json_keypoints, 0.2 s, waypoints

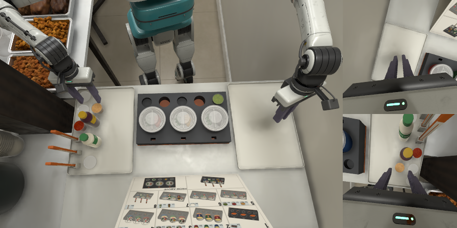R 396 -404 107, 16 -5 -99, -27 -96 0, 59. L 694 240 167, 26 4 -97, 15 -99 0, 16. Camera 762 -165 807, -29 7 -96, 30 95 -2
{"right": {"points": [376.6, -398.5, 225.7, 406.8, -366.2, 107.5, 385.4, -441.8, 107.4]}, "left": {"points": [663.0, 235.0, 283.3, 696.6, 221.9, 167.4, 691.1, 257.5, 167.4]}}

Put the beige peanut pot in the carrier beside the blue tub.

{"right": {"points": [378.0, -398.7, 213.2, 408.2, -366.5, 94.9, 386.9, -442.1, 95.0]}, "left": {"points": [662.9, 235.0, 283.3, 696.5, 221.9, 167.5, 691.0, 257.5, 167.4]}}
